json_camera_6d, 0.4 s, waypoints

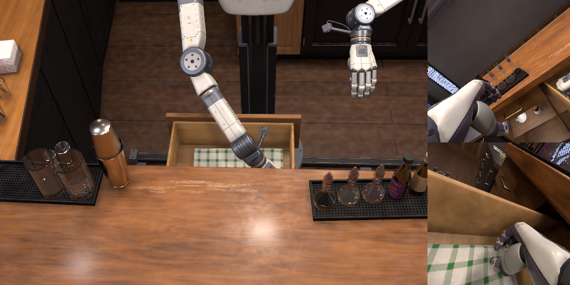R 221 151 1877, 13 56 81, 83 39 -40, 7, tips 15 27 125, 20 54 121, 6 44 74, -10 40 66, -21 39 59. L 437 -166 1673, 5 84 53, 8 -54 84, 52, tips 15 -13 124, 21 -81 125, 4 -81 126, -13 -81 122, -28 -82 109. Base. Camera 2453, -7 -61 -79
{"right": {"position": [0.221, 0.151, 1.877], "rotation": [0.542, -0.730, 0.416, 0.830, 0.386, -0.404], "gripper": 0.007, "thumb": [0.015, 0.027, 0.125], "index": [0.020, 0.054, 0.121], "middle": [0.006, 0.044, 0.074], "ring": [-0.010, 0.040, 0.066], "little": [-0.021, 0.039, 0.059]}, "left": {"position": [0.437, -0.166, 1.673], "rotation": [-0.995, -0.004, 0.095, 0.082, -0.537, 0.840], "gripper": 0.052, "thumb": [0.015, -0.013, 0.124], "index": [0.021, -0.081, 0.125], "middle": [0.004, -0.081, 0.126], "ring": [-0.013, -0.081, 0.122], "little": [-0.028, -0.082, 0.109]}, "base": [0.000, 0.000, 0.000]}

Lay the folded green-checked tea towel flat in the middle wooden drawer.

{"right": {"position": [0.220, 0.148, 1.874], "rotation": [0.541, -0.733, 0.412, 0.830, 0.386, -0.403], "gripper": 0.011, "thumb": [0.015, 0.027, 0.125], "index": [0.020, 0.062, 0.124], "middle": [0.006, 0.044, 0.075], "ring": [-0.010, 0.040, 0.066], "little": [-0.021, 0.039, 0.060]}, "left": {"position": [0.437, -0.165, 1.674], "rotation": [-0.995, -0.004, 0.095, 0.082, -0.537, 0.840], "gripper": 0.052, "thumb": [0.015, -0.011, 0.124], "index": [0.021, -0.082, 0.125], "middle": [0.004, -0.081, 0.126], "ring": [-0.013, -0.080, 0.121], "little": [-0.028, -0.082, 0.109]}, "base": [0.000, -0.001, 0.000]}
